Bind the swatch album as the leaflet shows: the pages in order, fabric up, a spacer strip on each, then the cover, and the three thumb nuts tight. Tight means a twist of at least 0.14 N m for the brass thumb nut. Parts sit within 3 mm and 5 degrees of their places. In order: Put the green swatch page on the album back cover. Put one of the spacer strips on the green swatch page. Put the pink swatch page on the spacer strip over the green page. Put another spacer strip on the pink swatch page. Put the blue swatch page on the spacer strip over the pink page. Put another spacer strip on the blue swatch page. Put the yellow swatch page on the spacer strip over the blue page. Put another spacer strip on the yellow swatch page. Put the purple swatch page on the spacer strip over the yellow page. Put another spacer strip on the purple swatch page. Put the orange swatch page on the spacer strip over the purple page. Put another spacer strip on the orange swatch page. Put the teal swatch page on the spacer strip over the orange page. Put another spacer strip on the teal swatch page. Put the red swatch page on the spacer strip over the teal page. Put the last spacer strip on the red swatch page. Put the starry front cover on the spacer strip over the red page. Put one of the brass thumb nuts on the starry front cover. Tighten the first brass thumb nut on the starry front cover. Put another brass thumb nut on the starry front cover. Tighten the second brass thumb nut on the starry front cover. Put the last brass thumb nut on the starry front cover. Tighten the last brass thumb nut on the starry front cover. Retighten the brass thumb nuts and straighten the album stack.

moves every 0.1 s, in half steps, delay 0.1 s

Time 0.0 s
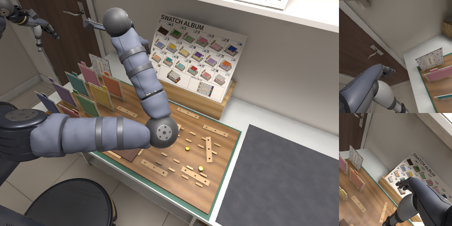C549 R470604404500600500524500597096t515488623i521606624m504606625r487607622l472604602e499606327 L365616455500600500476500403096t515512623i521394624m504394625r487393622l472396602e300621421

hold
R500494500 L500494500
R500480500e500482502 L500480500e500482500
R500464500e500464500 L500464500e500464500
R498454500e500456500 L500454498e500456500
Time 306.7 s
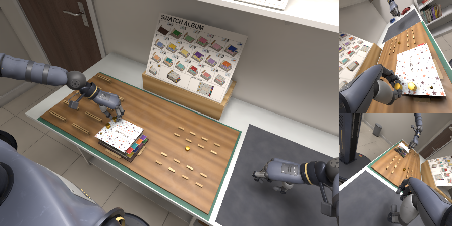C549 R588656309500600500412500548017t517524607i517569607m506543574r490540566l479539560e575593233 L445663385505600500401505514010t516467624i523440626m506443625r490460563l479461557e350584371

L502498500498552498500t501475490m499511495r500500497l500500498
L502498498498552498500t502473489i497515494m499511494r500500497l500500498
L502498498500550500500t503472488i496515494l500500498
L502498498502550500500m500510495r500499497l500499498e541500522
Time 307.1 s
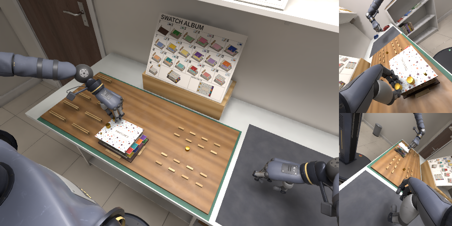C549 R588656309500600500412500548017t517524607i517569607m506543574r490540566l479539560e575593233 L445663385505600497411506546009t515467624i524441625m506444624r490460560l479460554e355588374

L502498498500552500500t502476490i498514494m500507497l500499498
L501496496500538500500t501481493i499512495m500503499
L501498496500518500500r499499499l500499499
Lt501477491i497514495m500504498l500499499
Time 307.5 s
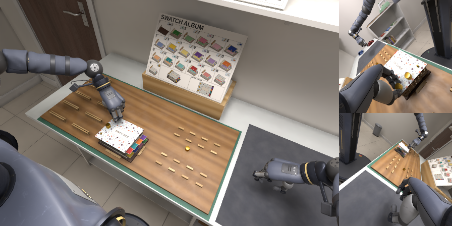C549 R588656309500600500412500548017t517524607i517569607m506543574r490540566l479539560e575593233 L446663385504600496432506573009t515467624i524440625m506446624r490459557l478459552e363588378

Lt501474489i497515494m500506497r499498499
Lt502472488i497517494m500507497
L500498498500512502500t502472488i497517493
L500498498500532502500
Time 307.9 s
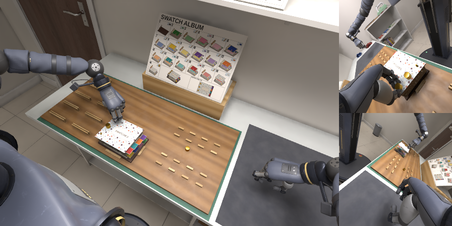C549 R588656309500600500412500548017t517524607i517569607m506543574r490540566l479539560e575593233 L446663385504600496434506575008t515466624i524440625m506446624r490458556l478458551e363589378

L501498496502546500500
L501498496502550500500
L500498498500552500500e550498515
L500498498500552502500
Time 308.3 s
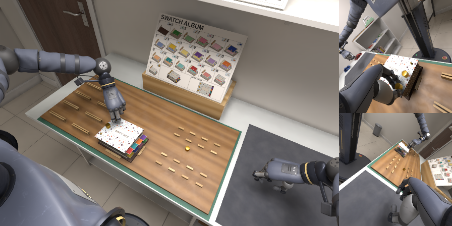C549 R588656309500600500412500548017t517524607i517569607m506543574r490540566l479539560e575593233 L446663384503600495459506591008t515466624i524440625m506446624r490457556l478458551e371590381

L500498498502550502500
L500498498500550500500t501473488m500505498
L500498498500538500500
hold
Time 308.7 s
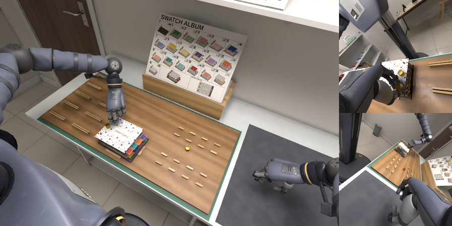C549 R588656309500600500412500548017t517524607i517569607m506543574r490540566l479539560e575593233 L446663384501600494496506600008t516466624i524439625m506447624r490457556l478458551e381590383

hold
L498498498500506500500t500473488i496519492m500504498
L498498498500524500500e520492503
L498498498500540500500
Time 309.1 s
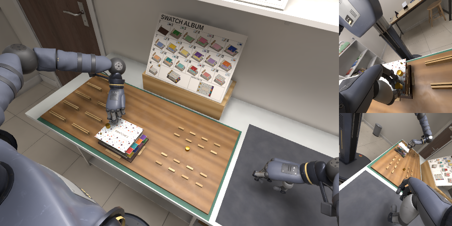C549 R588656309500600500412500548017t517524607i517569607m506543574r490540566l479539560e575593233 L446663384500600494504506600008t516466623i524439625m506447624r490457556l478458551e384590383

L500498498502550500500
L500498498502552500500t498473488m500502499
L498498498500552500500e540490503
L498496498500552502500t497473488i499521491m500501500
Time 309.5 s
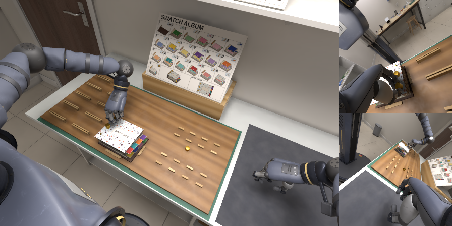C549 R588656309500600500412500548017t517524607i517569607m506543574r490540566l479539560e575592233 L446663384499600495537505593007t517465623i522438626m506448623r490457556l478458551e391590384

L498496498500552502500
L498498498500548500500
L498498500500530500500t497474488i495520492
L498498500
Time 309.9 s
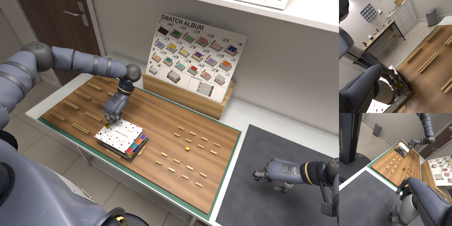C549 R588656309500600500412500548017t517524607i517569607m506543574r490540566l479539560e575593233 L446663383496600495568506573006t517464623i527439625m505448624r490457556l478458551e398588385

hold
hold
L498498500502492500500t499487496i496510497m500501500
L496498501502486500500t501500500i500501500m500499500
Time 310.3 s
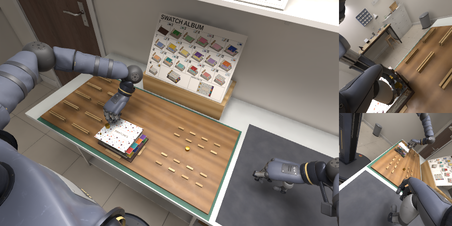C549 R588656309500600500412500548017t517524607i517569607m506543574r490540566l479539560e575593233 L446663384496600496572506569005t515464623i527439626m505448624r490457556l478458551e398588385

L496498501500490500500t501502500i500499500m500498500
Lt500502500i501498500m500497500
L498494502500498500500t500503499i500497499m500496500
L498490502t500508500i500493499m500487501r500501502l500501501
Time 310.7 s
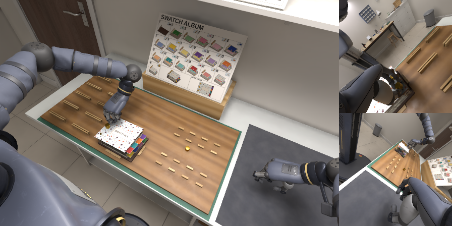C549 R588656309500600500412500548017t517524607i517569607m506543574r490540566l479539560e575593233 L446663384496600496567506574011t516467623i528436626m505446624r490457556l478458551e397588385

L498484502t500508501i498494500m501484501r501503503l501502505
L498480502i497497500m501485500r500502506l500501503
L500480500m501495500r500501504l501501506e498482502
Re500498500 L500484498i498501500
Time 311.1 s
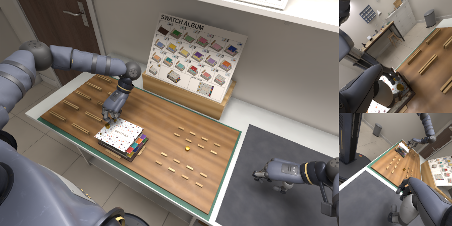C549 R588656309500600500412500548017t517524607i517569607m506543574r490540566l479539560e575593233 L445660384496600496567506574029t515475624i526430626m506431625r490460559l478460554e397587385

L500490498m500503501r500500502l501501504e498494500
Lr500500502
Lr500500502
Lr500500502
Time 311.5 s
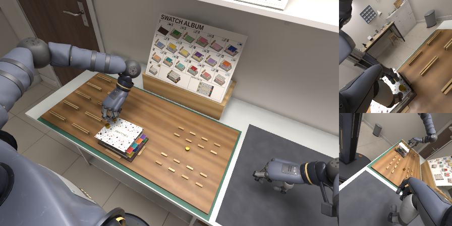C549 R588656309500600500412500548017t517524607i517569607m506543574r490540566l479539560e575593233 L446658384496600496567506574029t515475624i524431625m506431625r490460563l479461559e396585385

Lr500500502
Lr500500502e494518499
Le490536499
Le486546496
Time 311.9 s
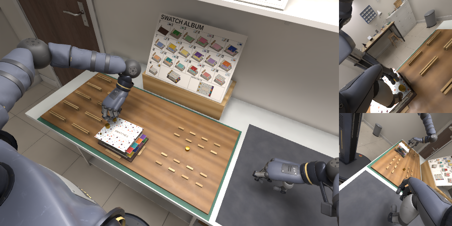C549 R588656309500600500412500548017t517524607i517569607m506543574r490540566l479539560e575593233 L446658384496600496567506574029t515475624i524431625m506431625r490460566l479461559e396587385

L500500500e489546494
Le489546492
Lt500502500i500498500m500498500e493544493
L506498499500494500500t500506500i500494500m500493500
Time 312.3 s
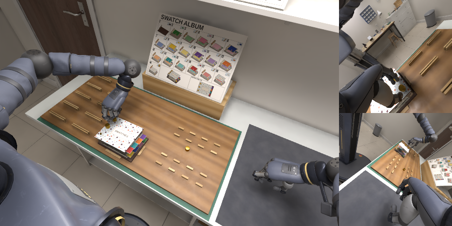C549 R588656309500600500412500548017t517524607i517569607m506543574r490540566l479539560e575592233 L446658384496600496567506574029t515475624i524431625m506432625r490460566l479461559e394596384

L516494498500488502500
L533488496500474502500e522484503
L545484494499460504500e528472504
L551484495501452504500e526472503
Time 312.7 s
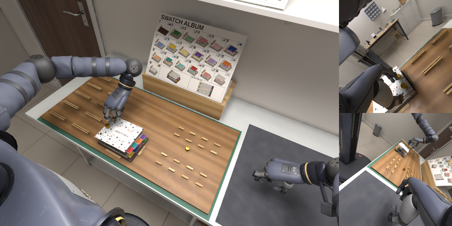C549 R588656309500600500412500548017t517524607i517569607m506543574r490540566l479539560e575593233 L449656383496600495559507581041t515481624i524425626m506425625r490460566l479461559e396598383

L551486493502448502500
L550490491502446500500
L550494489500446500500
L550500487500446500500
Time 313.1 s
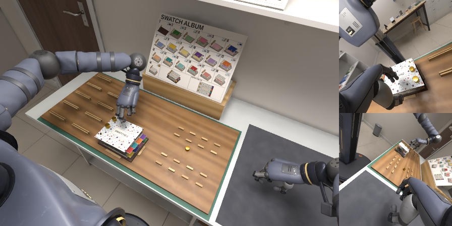C549 R588656309500600500412500548017t517524607i517569607m506543574r490540566l479539560e575593233 L461653382495600494524507597041t515481624i524425626m506425625r490460566l479461559e400596384

L550502485502446500500
L549506482502448498500
L549506482502448498500
L549510482504446499500
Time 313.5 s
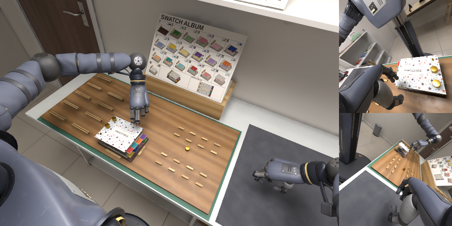C549 R588656309500600500412500548017t517524607i517569607m506543574r490540566l479539560e575593233 L472654379497600494484506599041t515481624i524425626m506425625r490460566l479461559e399598383

L551516479504446499500
L556518477504446499500
L558518477504448499500e496500499
L560522476504448497500
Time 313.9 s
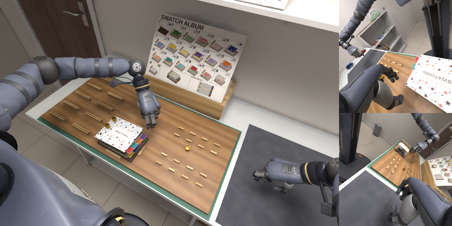C549 R588656309500600500412500548017t517524607i517569607m506543574r490540566l479539560e575593233 L483657375499600495446503584041t515481624i524425626m506425625r490460566l479461559e398601383

L562524474504446499500
L566524473504446499500
L572524473504446499500
L577526468504448499500e551484497
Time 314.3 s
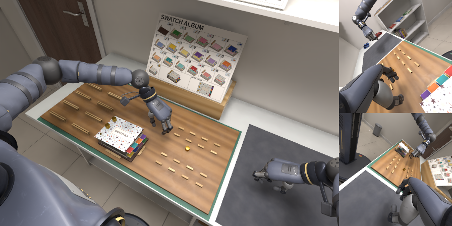C549 R588656309500600500412500548017t517524607i517569607m506543574r490540566l479539560e575593233 L497662370500600498417501556041t515481624i524425626m506425625r490460566l479461559e401601383

L581526464502448500500
L583524465502446500500
L581524466502446500500
L568520473502452500500
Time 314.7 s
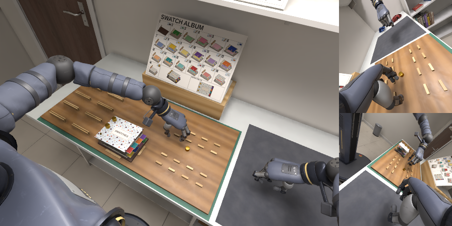C549 R588656309500600500412500548017t517524607i517569607m506543574r490540566l479539560e575592233 L515667363500600499402500519041t515481624i524425626m506425625r490460566l479461559e415598381

L553514479504458501500
L532510488504468501500
L515506494502478498500
L504506499
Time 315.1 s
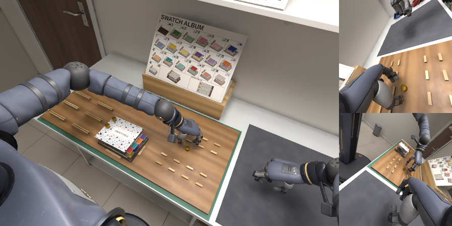C549 R588656309500600500412500548017t517524607i517569607m506543574r490540566l479539560e575592233 L526670358499600500401499488041t515481624i524425626m506425625r490460566l479461559e427601376

L498508500
L498506500
L498504500
hold
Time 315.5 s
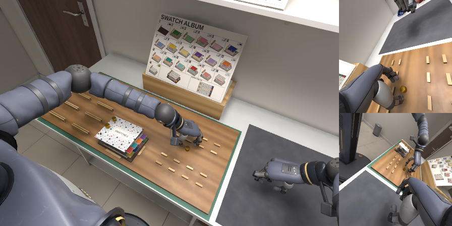C549 R588656309500600500412500548017t517524607i517569607m506543574r490540566l479539560e575592233 L527672358500600500401500483041t515481624i524425626m506425625r490460566l479461559e428603376

L500500500500498500500
L500498500
hold
Lt500498500i500502500m500502500
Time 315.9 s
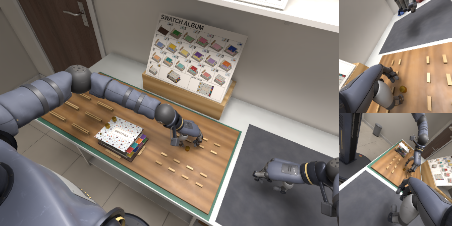C549 R588656309500600500412500548017t517524607i517569607m506543574r490540566l479539560e575592233 L527672358500600500402500483041t515481624i524425626m506425625r490460566l479461559e428603376

L498508498t500494500i500505500m500505500
L495518493500498500500t500495500i500505500m500505500
L495524491t500496500i500505500m500505500
L497522496t500496500i500505500m500505500
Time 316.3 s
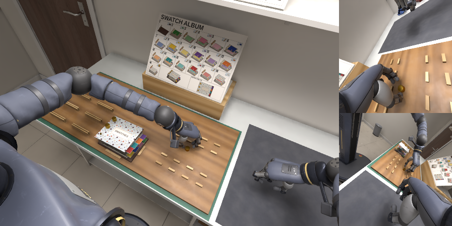C549 R588656309500600500412500548017t517524607i517569607m506543574r490540566l479539560e575592233 L526675357500600500402500482031t515476624i524430626m506430625r490460566l479461559e428605375

L500516500i500505500m500505500
L500508500t500496500i500506500m500505500
L500504500t500496500i500506500m500505500
Lt499496500i500506500m500505500
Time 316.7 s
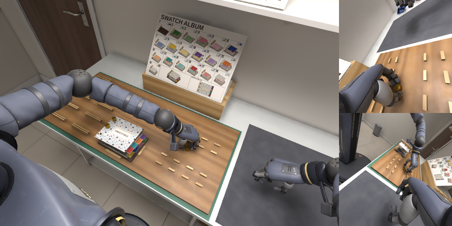C549 R588656309500600500412500548017t517524607i517569607m506543574r490540566l479539560e575592233 L526677357500600500402500482021t516472624i524436626m506435626r490460566l479461559e428607375

Lt499496500i500506500m500506500
Lt500496500i500506500m500506500
Lt500501500i500501500m500506500
Lt501495499i499504499m500502499
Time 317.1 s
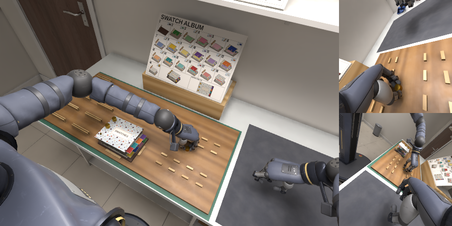C549 R588656309500600500412500548017t517524607i517569607m506543574r490540566l479539560e575592233 L526677357500600500402500482014t515470625i524441626m506441626r490460566l479461559e428607375

Lt501488496i498506497m500504497r500499498l500500498
Lt502483495i498508497m500504497r500500497
Lt501486496i499507498r500500497l501500497
Li499507498r500500497
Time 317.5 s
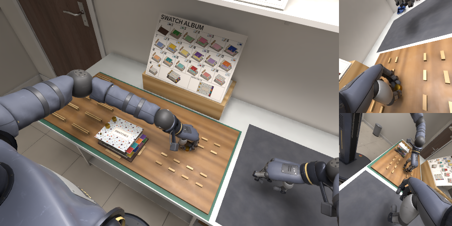C549 R588656309500600500412500548017t517524607i517569607m506543574r490540566l479539560e575592233 L526677357500600500402500482012t515469624i524442626m506442625r490460564l479461557e428607375

L500498500i499508497r500500497l501499498
L500496500r500500497l500500498
L496488499500498500500
L492480501r500500497l500500498
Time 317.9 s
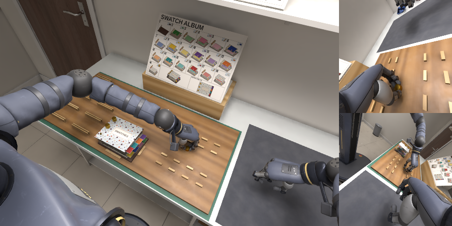C549 R588656309500600500412500548017t517524607i517569607m506543574r490540566l479539560e575592233 L526677357500600500402500482012t514469624i524442626m506442625r490460561l479460555e428607375

L473472502500496500500t502486496m500505497l500499498e480478515
L441468502500494500500r500499497l500499498
L411462504500490500500t502485495i498508497m499506497l500499498
L392456508498490498500t503483495i498509497m499507497
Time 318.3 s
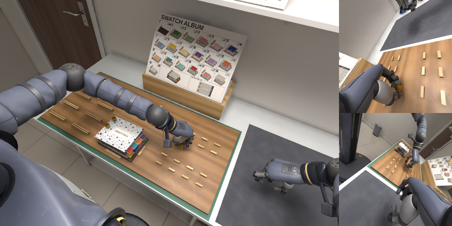C549 R588656309500600500412500548017t517524607i517569607m506543574r490540566l479539560e575593233 L517671357500600500402500478012t514469624i525442626m507442625r490459557l479459552e422603378

L384454511498490498500r499499499l500499499e387472527
L380456510498488498500
L382458510498488498500r500498499
L383462515498488500500
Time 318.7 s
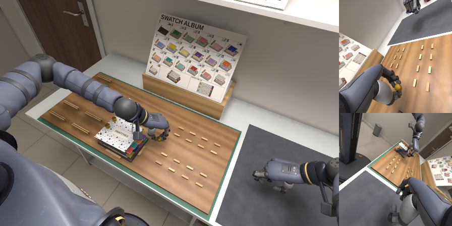C549 R588656309500600500412500548017t517524607i517569607m506543574r490540566l479539560e575593233 L489660359503600500405503468011t515468624i525442626m506442625r490458556l478458551e391598383

L381468518498488502500e373470487
L375478518498488502500e369470472
L371486515499490504500e362474457
L369492511499492504500e365476440
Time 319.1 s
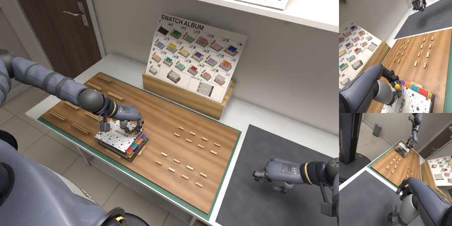C549 R588656309500600500412500548017t517524607i517569607m506543574r490540566l479539560e575593233 L466655362503600499408503461011t515468624i525442626m506442625r490457556l478458551e370593380

L376496508499494504500e370474428
L388496505501494504500
L412496506501494504500
L441500504499494504500i497510496
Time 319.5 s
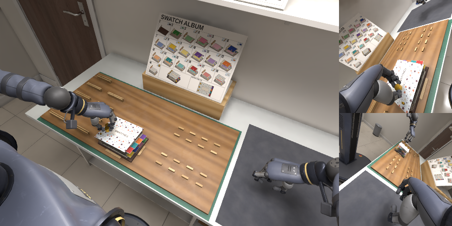C549 R588656309500600500412500548017t517524607i517569607m506543574r490540566l479539560e575593233 L439654364501600500410501455011t515468624i525442626m506442625r490457556l478458551e338588361

L467504504500496502500
L487508504500498502500
L497508504
L500508502
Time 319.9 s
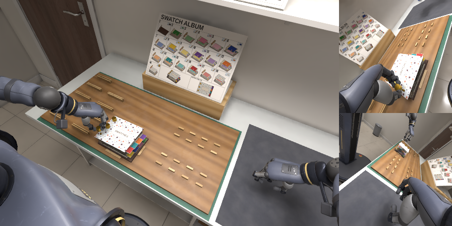C549 R588656309500600500412500548017t517524607i517569607m506543574r490540566l479539560e575593233 L434655365500600500411500454011t515468624i524442626m506442625r490457556l478458551e334587357

hold
L498502500
L498502500
hold
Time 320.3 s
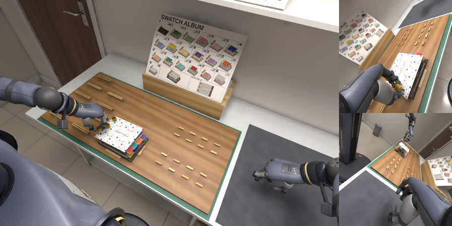C549 R588656309500600500412500548017t517524607i517569607m506543574r490540566l479539560e575593233 L434656365500600500411500454011t515468624i524442626m506442625r490457556l478458551e334587357

hold
Lm500506498
hold
L500502500
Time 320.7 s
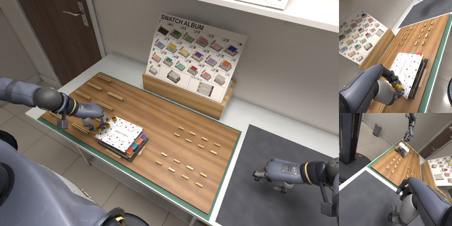C549 R588656309500600500412500548017t517524607i517569607m506543574r490540566l479539560e575593233 L434656365499600500411500454011t515468624i524442626m506442625r490457556l478458551e334587357

L502508500
L502514500
L500516500
L500512500500498498500
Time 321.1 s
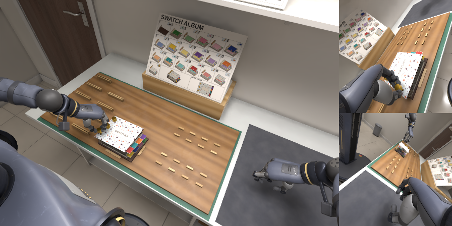C549 R588656309500600500412500548017t517524607i517569607m506543574r490540566l479539560e575593233 L434658365499600500411499454011t515468624i524442626m506442625r490457556l478458551e335588357

L500508500
L498506500500500500500
L498506500t501483494
L500506500
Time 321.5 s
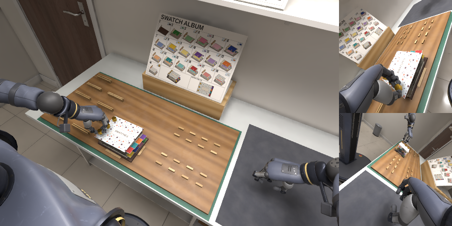C549 R588656309500600500412500548017t517524607i517569607m506543574r490540566l479539560e575593233 L434660365500600500412500453011t515468624i524442626m506442625r490457556l478458551e335589358

L502504500
L502504500
L500504500t503486496m500508496
L500504500
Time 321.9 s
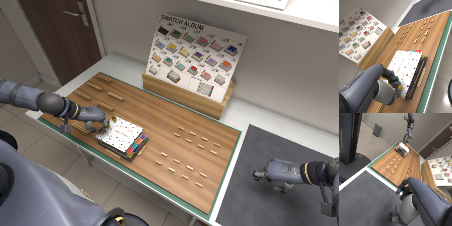C549 R588656309500600500412500548017t517524607i517569607m506543574r490540566l479539560e575593233 L434661365500600500412500453006t514465623i523445625m506443625r490457556l478458551e335589358

L500504500
hold
hold
L500504500500520502500i499507498m499506497
